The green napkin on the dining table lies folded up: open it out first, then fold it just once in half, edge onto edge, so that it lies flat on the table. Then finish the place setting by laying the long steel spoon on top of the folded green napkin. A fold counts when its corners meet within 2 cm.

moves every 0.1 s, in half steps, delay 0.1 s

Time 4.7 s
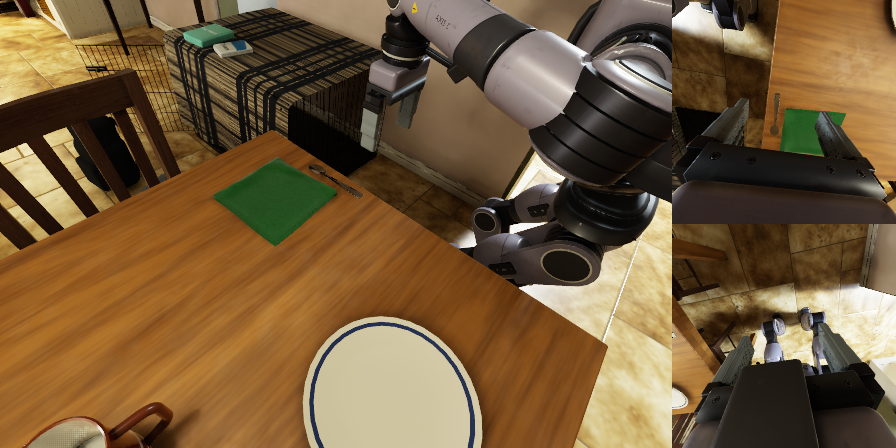C548 R586576474499600501569500572094e646531515 L532583382500600501431501427094e563535316

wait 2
L495502504501500502500
L488506508504500505500
L479510512507498509500
L472512518510498512500
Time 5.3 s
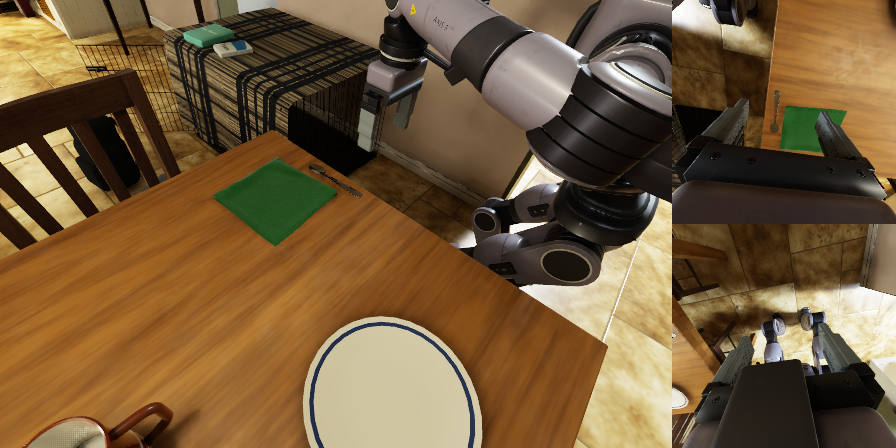C548 R586576474499600501569500572094e646531515 L530584383498600502431500427094e563535316

L463514525513498515500
L454516530514498519500
L445518532517500522500
L440516538518500526500
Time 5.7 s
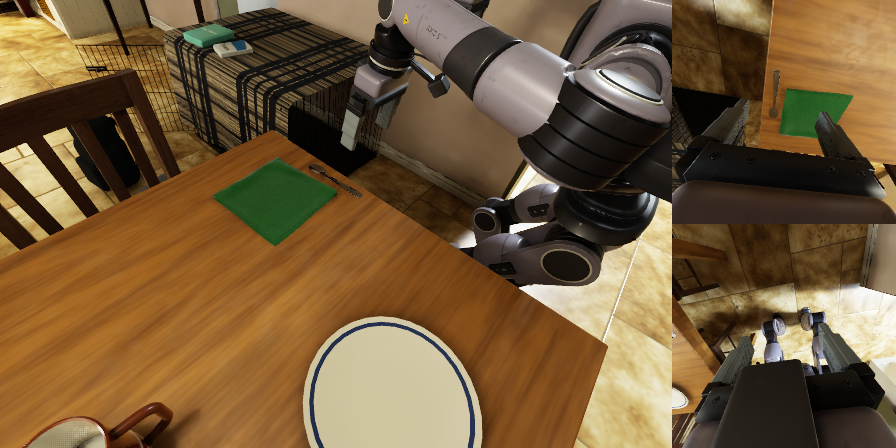C548 R586576474499600501569500572094e646531515 L522587388486598511433499426094e562537317

L435514543521502529500
L431512549521504531500
L430508553522508535500
L430506559525510539500
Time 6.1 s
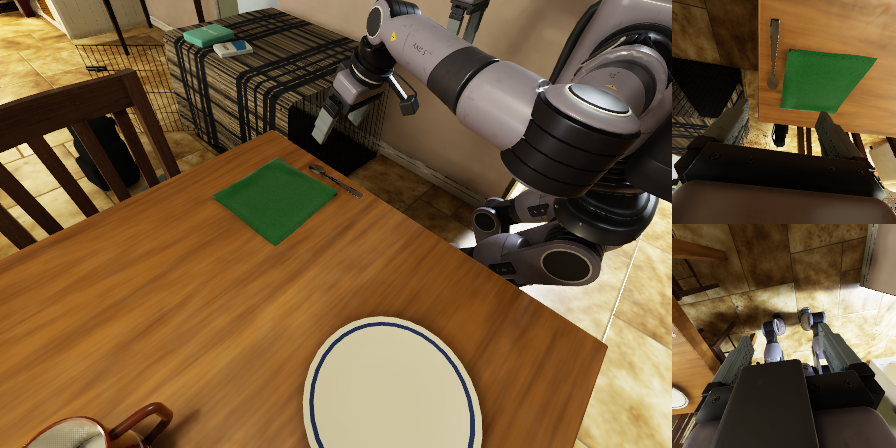C548 R586576474499600501569500572094e646531515 L508590397467591526432496427094e559541318

L433500565526514540500
L441494571527518542500
L451490576527524542500
L463484581527530544500
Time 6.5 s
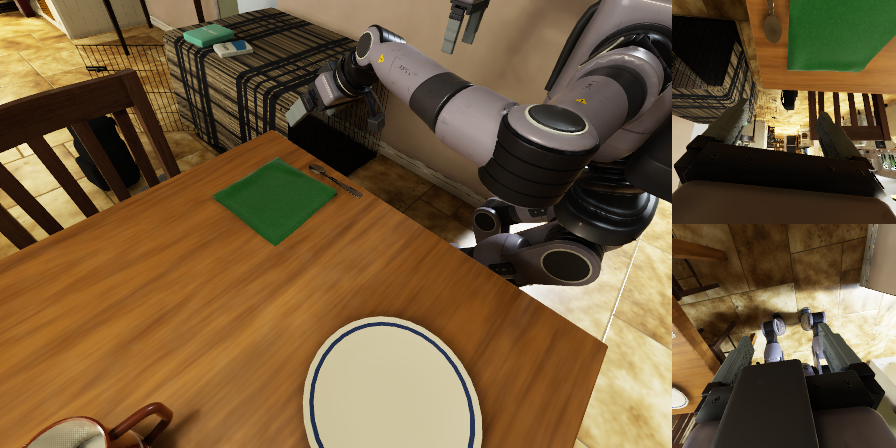C548 R586576474499600501569500572094e646531515 L495590411447571546426488433094e556547321

Re500502500 L479480587526534547500e486526516
L498474590524540549500e486522518
L519462596525548551500e486522518
L539462593523554552500e487524520
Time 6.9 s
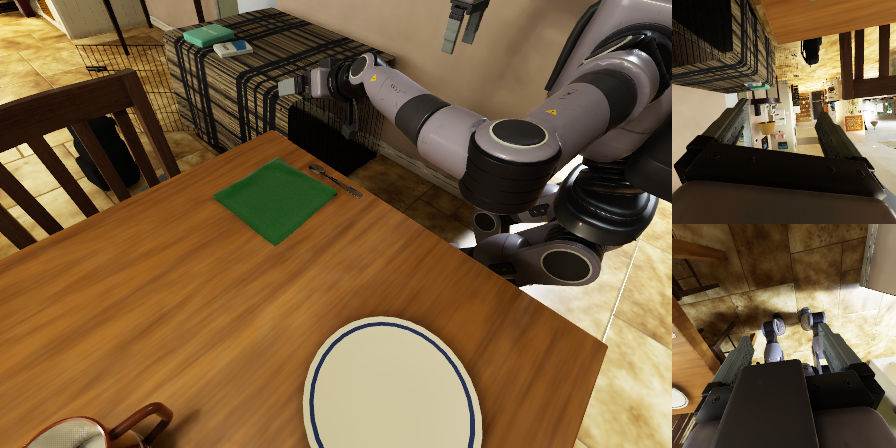C548 R586576474499600501569500572094e646531515 L492585430444542571417472451094e553553324

L556454588522558554500e487520520
L574450579516562558500
L589450566513566561500
L598456551507566562500e489512520
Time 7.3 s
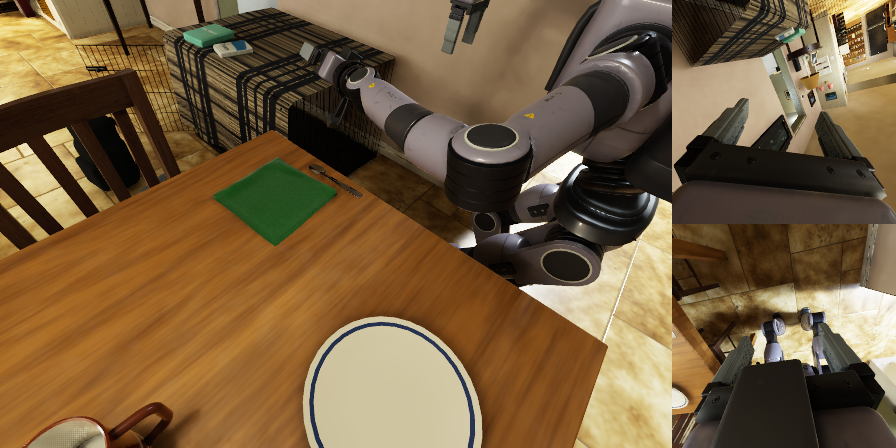C548 R586576474499600501569500572094e646531515 L505575447470512595420444481094e551558329

L599470534501566564500
L594488517495564564500
L584502503491562563500
L574520489483558563500
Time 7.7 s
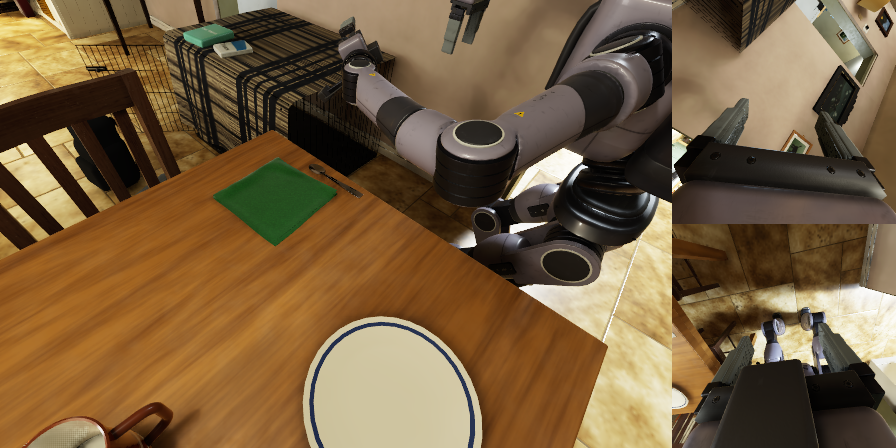C548 R586576474499600501569500572094e646531515 L526570453513508599452413513094e548559332

L557538475476554561500
L538550466471548558500e492500515
L517558458466544555500
L500562448460538551500
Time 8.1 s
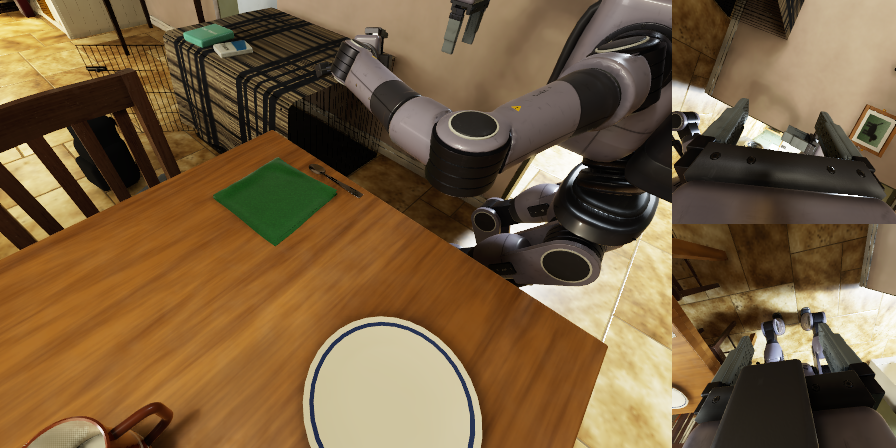C548 R586576474499600501569500572094e646531515 L536579448539536585503408538094e547558335

L483560440457532547500
L471556435456528544500
L458546433456522542500
L451538431455516538500
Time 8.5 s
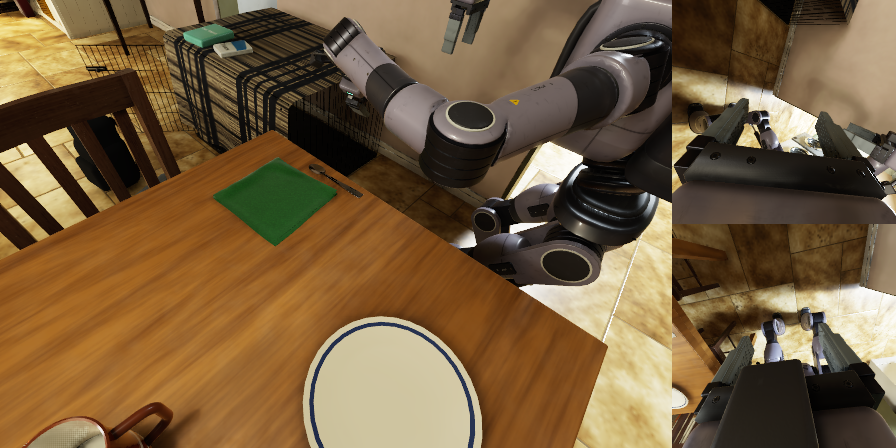C548 R586576474499600501569500572094e646531515 L532591435537572559543431558094e545556338

L447528430455510533500
L446518432459508530500
L449508436462504527500e495502512
L452502441465502524500e496498507
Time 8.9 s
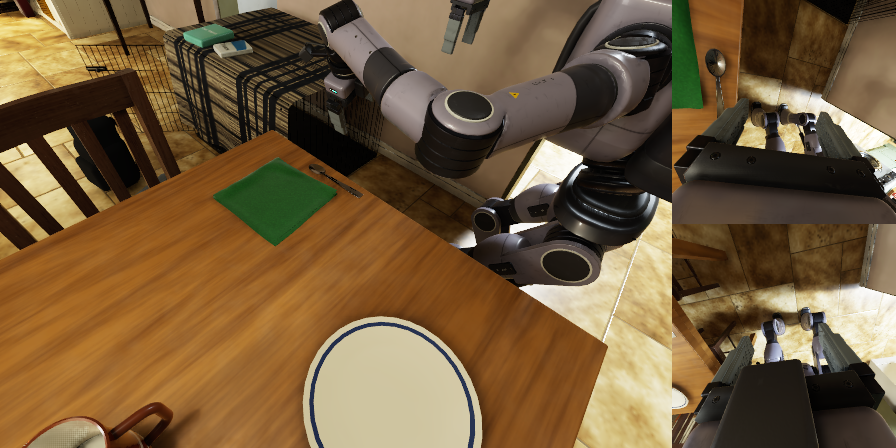C548 R586576474499600501569500572094e646531515 L520596420520593531561464571094e544554340

L456498446469498521500e496494507
L461492451472498518500e497494505
L470492459477498513500e498500507
L476492467482498511500e497498505
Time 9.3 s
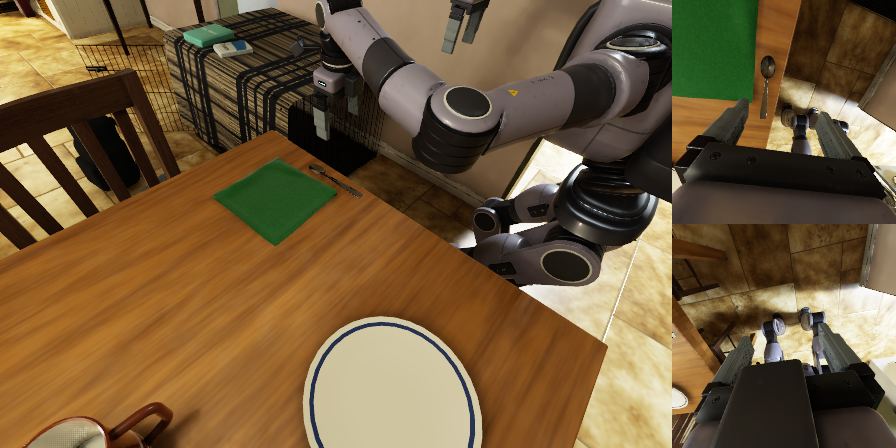C548 R586576474499600501569500572094e646531515 L512595409506599509564489576094e543553341

L483494476486496508500
L489494482489498505500
L493496491495500504500
hold
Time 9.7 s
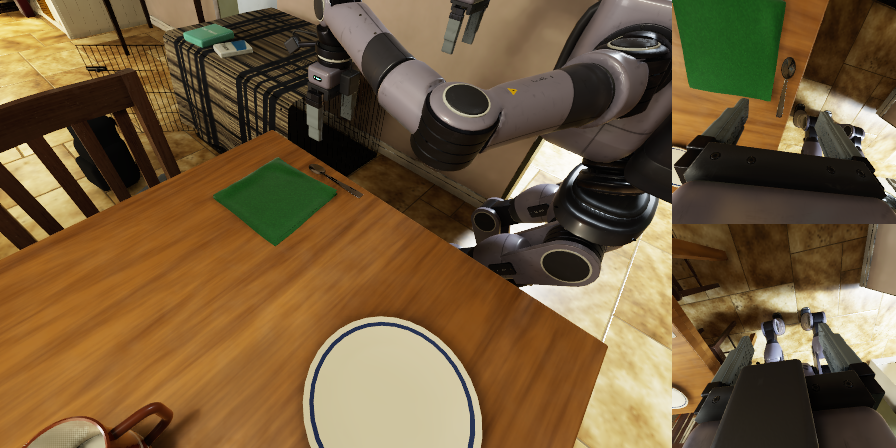C548 R586576474499600501569500572094e646531515 L508594404500600500563500578094e543553342

hold
L500500500
R500506500 L500506500
R500518500e500516500 L500518500e500518500
R500534500e500532500 L500534500e500536500
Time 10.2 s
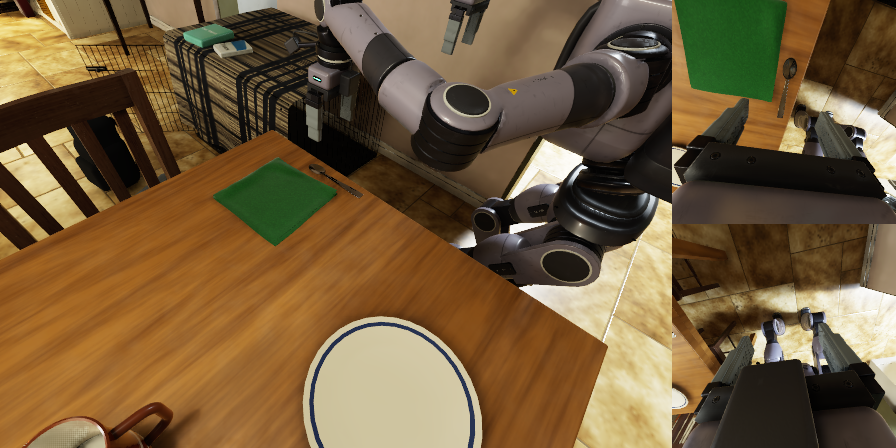C548 R586577474499600501569500573094e646531515 L508594404500600500563500578094e543553342

R500548500e500544500 L500548500e500546500
R500554500e501548502 L500554500e500546500
R500548500e501546502 L500548500e500544500
R500540500e500540500 L500540500e500540500
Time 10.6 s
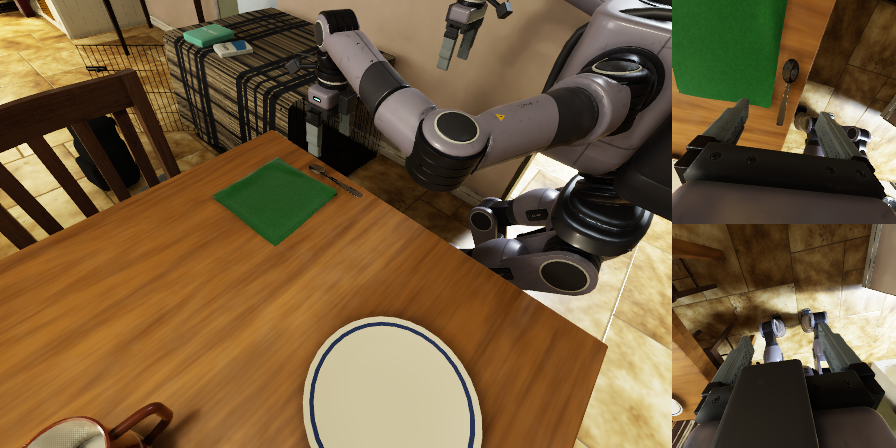C548 R586588474500600501569500572094e646539515 L508605404500600500563500578094e543561341

R500538500e500540500 L500538500e500540500
R500540500e500540500 L500540500e500540500
R500540500e500540500 L500540500e500538500
R500536500e500538500 L500538500e500540500
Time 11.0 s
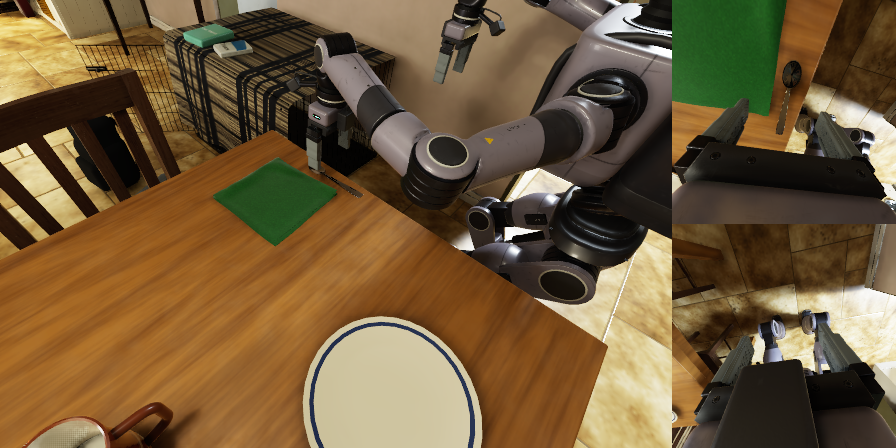C548 R586596474499600501569500572094e646548515 L508613404500600500563500578094e543570341

R500528500e499534498 L500528500e499536502
R500514500e501520498 L500514500e499524502
hold
L500500500
